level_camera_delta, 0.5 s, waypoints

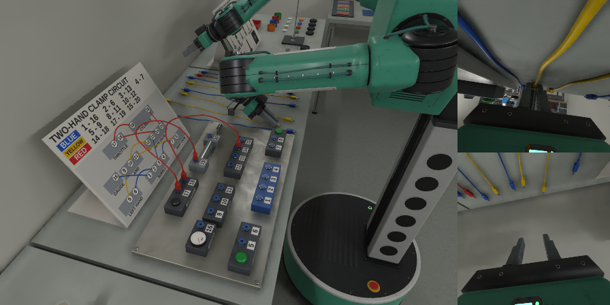R -158 476 1170, -78 59 23, -29 0 -96, 40. L 167 668 967, 75 59 -31, 38 0 93, 12. Base. Camera 684, 0 65 76, 100 1 0

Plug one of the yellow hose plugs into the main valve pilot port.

R499503498 L510455490514501533488 B500500500
